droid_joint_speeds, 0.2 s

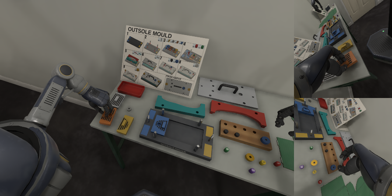R joints 67 60 -53 88 78 -92 -37, 489 -338 162, 0 0 -100, 70 71 0, 24, tips 15 27 124, 24 66 126, 6 66 125, -10 40 66, -21 39 59. L joints 79 49 -67 82 87 -102 -85, 394 343 44, 0 -6 -100, -11 99 -6, 7, tips 16 -37 123, 22 -59 125, 6 -59 124, -10 -43 56, -22 -42 51. Torso joints 570. Base. Camera 105 26 606, 60 22 -77, 34 -94 0

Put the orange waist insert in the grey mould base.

[0.01, -0.01, 0.00, 0.00, 0.00, 0.00, -0.01, 0.75, 0.000, 0.000, 0.000, 0.000, 0.000, 0.000, 0.000, 0.000, 0.000, 0.000, 0.000, 0.000, 0.000, 0.000, 0.000, -0.02, 0.12, 0.01, 0.23, 0.15, -0.01, 0.27, 1.00, 0.000, 0.000, 0.000, 0.000, 0.000, 0.000, 0.000, 0.000, 0.000, 0.000, 0.000, 0.000, 0.000, 0.000, 0.000, 0.004, 0.000, 0.000, 0.00]
